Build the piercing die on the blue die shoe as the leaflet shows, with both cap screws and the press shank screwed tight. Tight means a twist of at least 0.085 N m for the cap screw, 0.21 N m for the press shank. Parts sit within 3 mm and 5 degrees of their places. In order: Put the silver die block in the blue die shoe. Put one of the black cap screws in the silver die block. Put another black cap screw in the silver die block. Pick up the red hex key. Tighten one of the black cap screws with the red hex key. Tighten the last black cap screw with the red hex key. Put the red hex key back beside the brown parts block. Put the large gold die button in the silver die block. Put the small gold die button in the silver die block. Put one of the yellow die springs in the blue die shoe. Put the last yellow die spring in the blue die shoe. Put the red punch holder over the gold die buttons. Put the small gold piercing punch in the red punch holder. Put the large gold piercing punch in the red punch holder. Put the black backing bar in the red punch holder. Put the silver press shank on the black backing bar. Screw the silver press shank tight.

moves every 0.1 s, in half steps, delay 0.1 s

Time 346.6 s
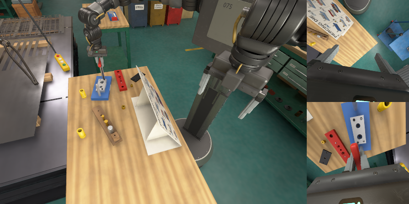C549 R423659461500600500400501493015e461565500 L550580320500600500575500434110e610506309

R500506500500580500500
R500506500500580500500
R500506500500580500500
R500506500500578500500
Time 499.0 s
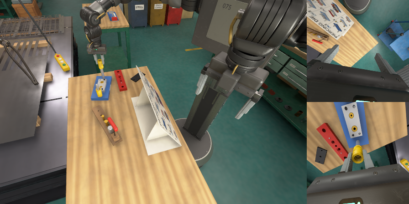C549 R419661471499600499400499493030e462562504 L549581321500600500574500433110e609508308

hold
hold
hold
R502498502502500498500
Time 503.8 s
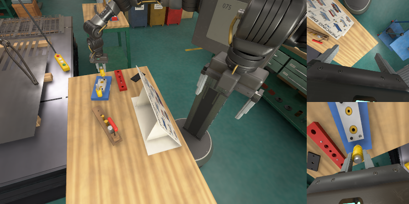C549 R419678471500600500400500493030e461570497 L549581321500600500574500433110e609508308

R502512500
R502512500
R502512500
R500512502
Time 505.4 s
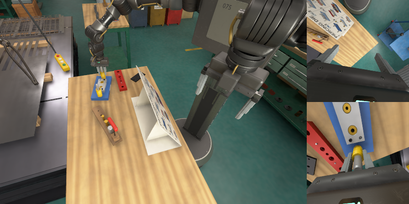C549 R419684471500600500400500493030e461574494 L549581321500600500574500433110e609508308

R502504502
R502504502
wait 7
R500500500
hold
hold
hold
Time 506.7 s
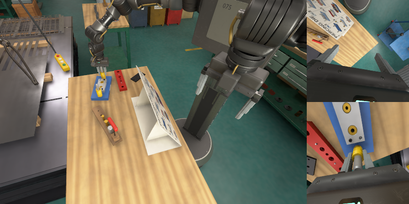C549 R419685471500600500400500493030e461575494 L549581321500600500574500433110e609508308

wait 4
R500498500500500500518
R500500500
hold
hold
hold
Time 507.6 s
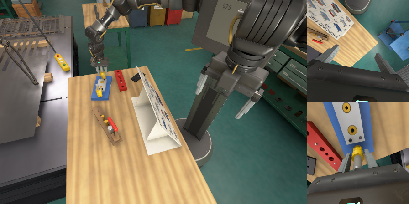C549 R419685471500600500400500493048e461575494 L549581321500600500574500433110e609508309

hold
R502490500
R502480500
R500462500
R500450500
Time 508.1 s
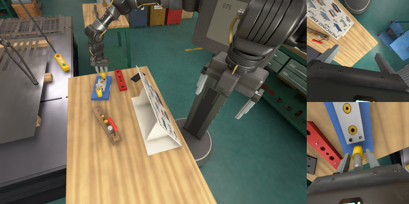C549 R419683471500600500400500493048e461574495 L549581321500600500574500433110e609508308

R500442500
R502440500500498500503
R508446499
R516454499502496500511
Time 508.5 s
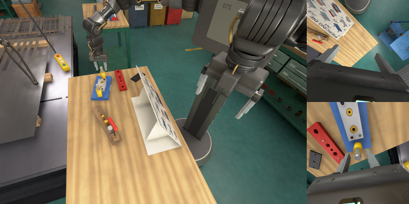C549 R419673471500600500400500493048e461568499 L549581321500600500574500433110e609508308

R533468501502492500500
R547480500500488500504
R555496501500486500500
R555510501500486500503
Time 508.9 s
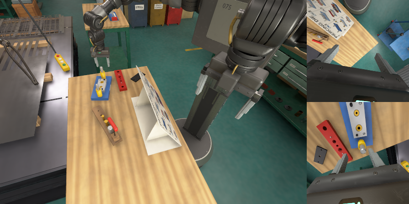C549 R425666471500600500401500488063e463564506 L549581321500600500574500433110e609508309

R555522501500488498500
R553528503500488498504
R553530501500488498500
R553530501500488500500
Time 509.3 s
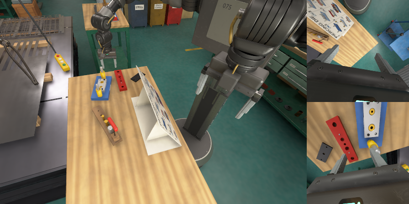C549 R435669471500600500402500479070e465564510 L549581321500600500574500433110e609508309

R551530502500488500500
R547530504500488500500
R535540502
R523550502500494500505
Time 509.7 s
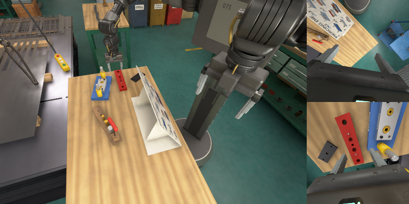C549 R445675472500600501404500471070e467566512 L549581321500600500574500433110e609508308

R512558500500496500500
R508556501500496500500
R510548498498496500497
R508534501
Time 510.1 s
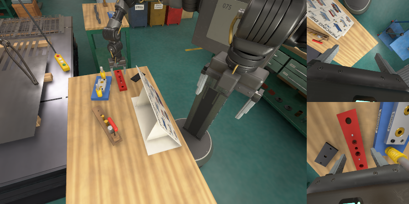C549 R448685472500600501405500468075e466570509 L549581321500600500574500433110e609508308

R506518501
R502506500500500500500
hold
R500498500
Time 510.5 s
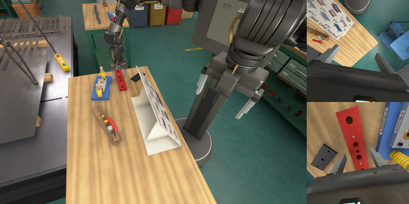C549 R449690472500600500406500467072e465573508 L549581321500600500574500433110e609508308

hold
hold
hold
hold
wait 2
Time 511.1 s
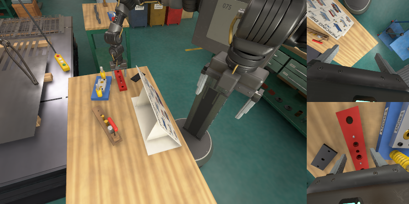C549 R449690472500600500406500467072e465572508 L549581321500600500574500433110e609508308

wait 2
R500502500
R502508500
R502512500
R502514500
R502512500
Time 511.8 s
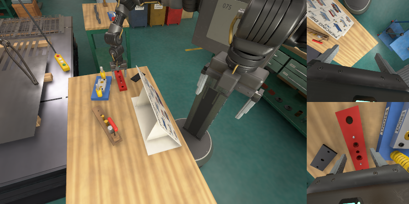C549 R449691472500600500406500467072e465573507 L549581321500600500574500433110e609508308

R502512500e496502488
R502512500
R500512498
R502512500
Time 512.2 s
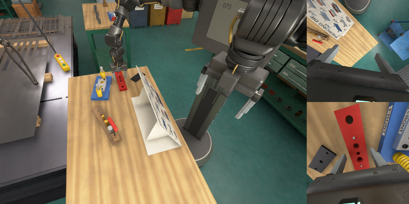C549 R449694472500600500406500467072e465574505 L549581321500600500574500433110e608508308

R502512500
R502512500
R502512498
R502512498
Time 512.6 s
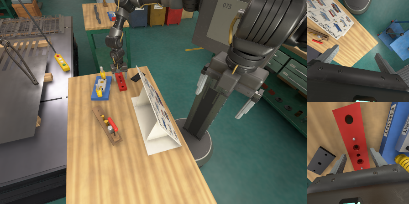C549 R450696472500600500406500467072e464576504 L549581321500600500574500433110e608508308

R500510500
R500508500
R498506500
R500504500
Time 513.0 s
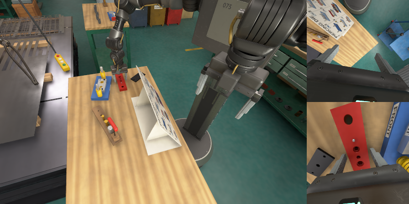C549 R450698472500600500406500467072e464577503 L549581321500600500574500433110e608508308

hold
hold
hold
R500500500500500500460
R500500500500500500460
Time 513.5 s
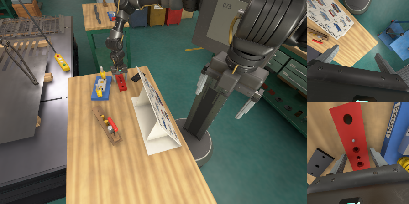C549 R450699472500600500406500467072e464577503 L549581321500600500574500433110e608508308

R500500500500500500460
R500500500500500500460
R502500500500500500490
R502500500500500500490
R502500500500500500490
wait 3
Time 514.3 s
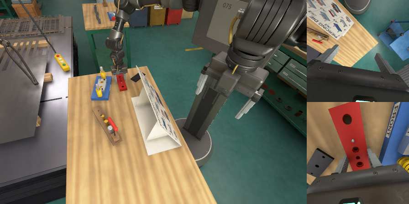C549 R450699472500600500406500467054e464577502 L549581321500600500574500433110e608508308

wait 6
R500498500
hold
R500496500
R500494500
R500490500
R500488500
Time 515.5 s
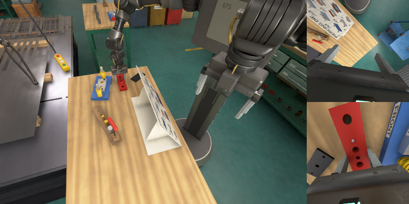C549 R450699472500600500406500467054e464577503 L549581321500600500574500433110e609508308

R500486500
R502488500
R502486500
R502482500
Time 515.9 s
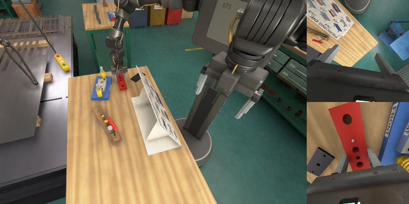C549 R450697472500600500406500467054e464576503 L549581321500600500574500433110e609508308

R500480500
R500480500
R502482500
R502482498
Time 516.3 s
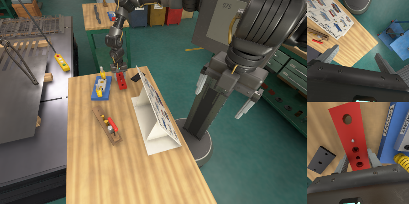C549 R450695472500600500406500467054e465575505 L549581321500600500574500433110e608508308

hold
hold
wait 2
R502494502
hold
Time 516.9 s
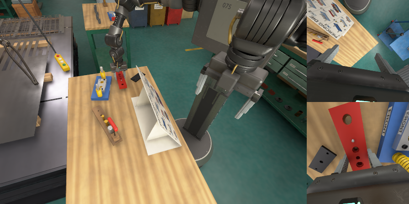C549 R450693471500600500406500467054e465574505 L549581321500600500574500433110e608508308

hold
hold
R500486500
R502476498
R502462498
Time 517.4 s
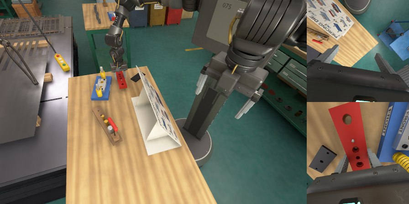C549 R450693472500600500406500467054e465574506 L549581321500600500574500433110e608508308

R502454498
R500450498
R502450498
R499450496500502500500
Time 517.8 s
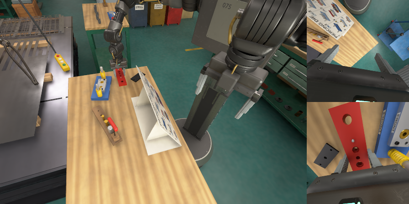C549 R450686472500600500406500467054e466570509 L549581321500600500574500433110e608508308

R495450495
R492450489500504500500
R490450487500506500500
R492450487500508500500
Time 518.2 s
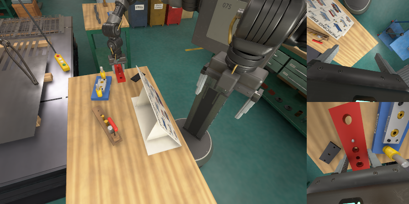C549 R449677470500600500405500468054e467566512 L549581321500600500574500433110e608508308

R490450486500508500500
R489456484500508500500
R486464478500508500500
R481476471500508500500
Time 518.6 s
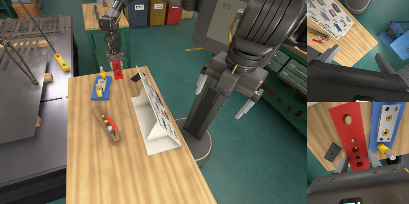C549 R446668468500600500404500473054e467563513 L549581321500600500574500433110e608508308

R476486465500510500500
R473492462500512500500
R473494462500512502500
R471494460500512502500
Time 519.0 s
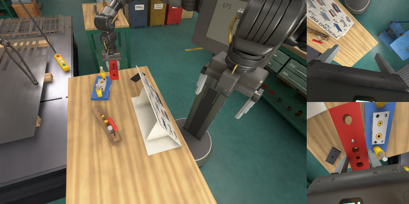C549 R442665462500600500402501480054e464564508 L549581321500600500574500433110e608508308

R473494460500510502500e483500458
R473492460498510500500
R476492463498510500500
R481492469500510500500
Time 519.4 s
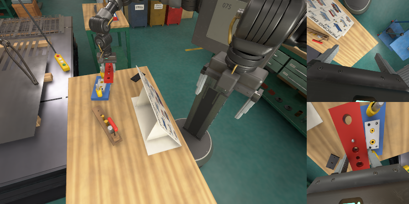C549 R437665454500600500401500487054e461564500 L549581321500600500574500433110e609508308

R486494478500508500500
R494494487
hold
R502494500
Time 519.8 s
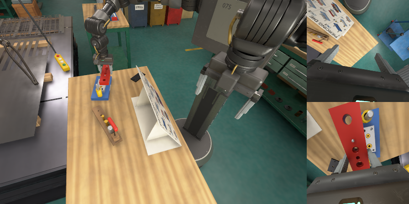C549 R433665450500600500400500493054e460565496 L549581321500600500574500433110e608508308

hold
hold
hold
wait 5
R488498498
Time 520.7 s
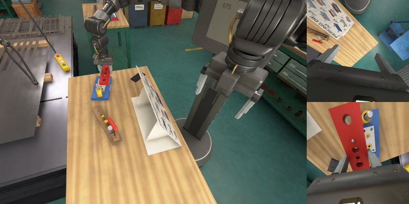C549 R433665450500600500400500492054e460565496 L549581321500600500574500433110e608508308

R471500497
R461500496
R461500496
R465498498
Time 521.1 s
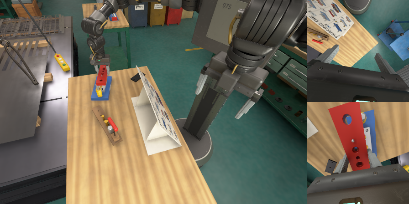C549 R428666449500600500400500492054e459566493 L549581321500600500574500433110e609508308

R469498497
R478498500
R484498499
R492498499
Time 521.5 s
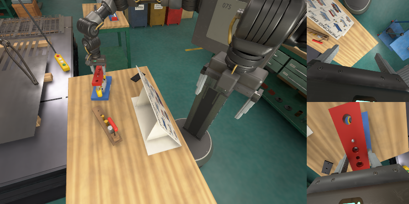C549 R422667449500600500400500492054e458567488 L549581321500600500574500433110e608508308

R496498499
hold
hold
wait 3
R502492500
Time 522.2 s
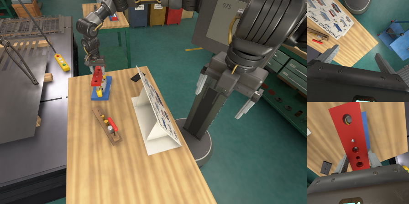C549 R421667449500600500400500492054e458567487 L549581321500600500574500433110e608508308

hold
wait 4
R502496500
hold
R502498500
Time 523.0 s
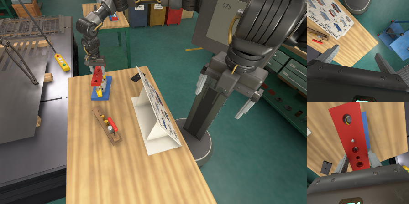C549 R421667449500600500400500492054e458567487 L549581321500600500574500433110e608508308

R502498500
R502500500
hold
R502498500
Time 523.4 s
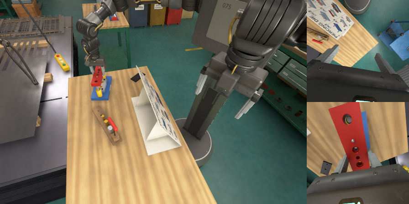C549 R421668449500600500400500493054e458568487 L549581321500600500574500433110e608508308

hold
R502498500
hold
R502498500
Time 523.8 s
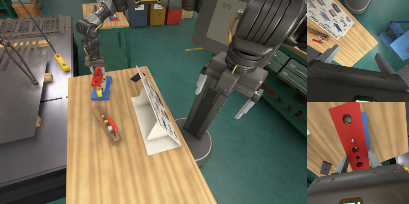C549 R421668449500600500400500493054e458568487 L549581321500600500574500433110e608508308

R502498502
R502500500
R502500502
R502500502
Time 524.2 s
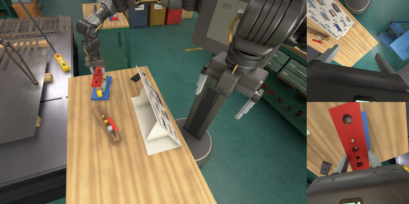C549 R421669449500600500400500492054e458568486 L549581321500600500574500433110e609508308

R503500504
R502500502
hold
R502500502
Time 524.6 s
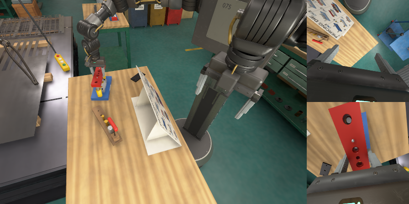C549 R421669448500600498400500493054e458568487 L549581321500600500574500433110e609508308

R502500502
hold
R502498502
hold
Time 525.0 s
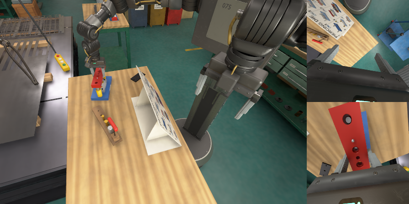C549 R421671448500600499400500493054e458569486 L549581321500600500574500433110e609508308

R502498502
R502498502
R502500502
hold
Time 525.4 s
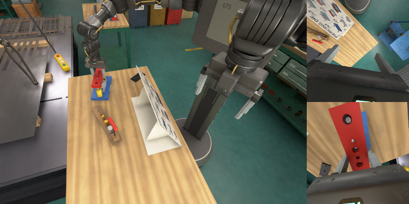C549 R421671448500600499400500493054e458569486 L549581321500600500574500433110e608508308

hold
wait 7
R502498502
R502502502
R502504502
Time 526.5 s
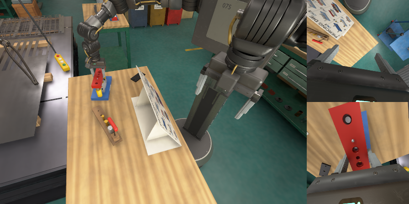C549 R421672448500600499400500493054e458570486 L549581321500600500574500433110e608508308

R502502502
R502502502
R502502502
R502502502
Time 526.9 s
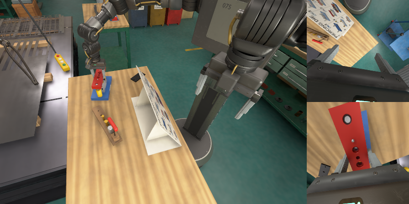C549 R421673448500600499400500493054e458570485 L549581321500600500574500433110e608508308

R502502502
R502502502
R500502502
R500502502
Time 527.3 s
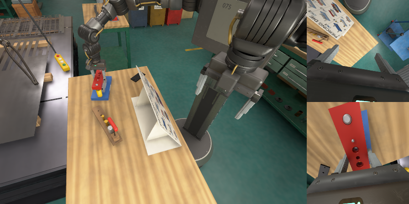C549 R421675448500600499400500493054e458571485 L549581321500600500574500433110e608508308

R500502502
R502504500
R502504502
R502504502
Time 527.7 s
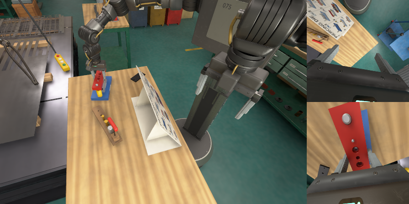C549 R421676448500600500400500493054e458572484 L549581321500600500574500433110e608508308

R502500502
R502500502
hold
R502500500
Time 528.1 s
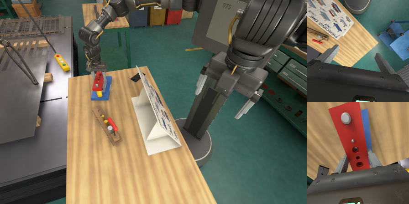C549 R421677448500600499400500493054e458573483 L549581321500600500574500433110e608508308

hold
R502500500
hold
R502500500
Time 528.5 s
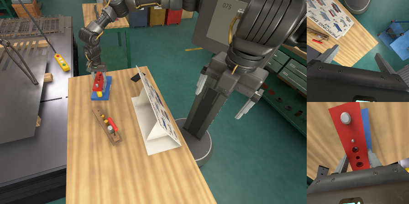C549 R421678448500600500400500493054e458573483 L549581321500600500574500433110e608508308

R502502500
hold
R500496500500500500500
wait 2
R502496500
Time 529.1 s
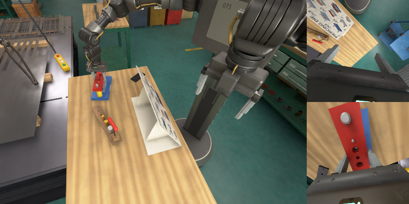C549 R421678448500600500400500493054e458573482 L549581321500600500574500433110e608508308

hold
hold
hold
hold
hold
hold
hold
hold
R502498500
hold
R502500500
hold
R502502502
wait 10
R500496500
hold
hold
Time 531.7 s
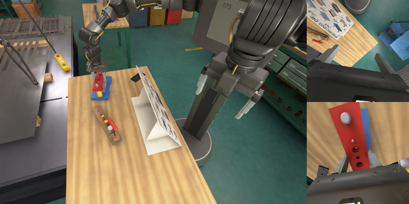C549 R421678448500600500400500493054e458573482 L549581321500600500574500433110e608508308

hold
R502494500
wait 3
R502498500500500500516
hold
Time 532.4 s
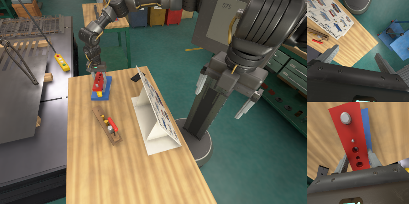C549 R421678448500600500400500493054e458573483 L549581321500600500574500433110e608508308

hold
hold
hold
hold
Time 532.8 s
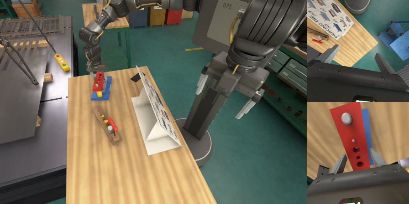C549 R421678448500600500400500493070e458573482 L549581321500600500574500433110e608508308

hold
R500500500
R500502500
hold
hold
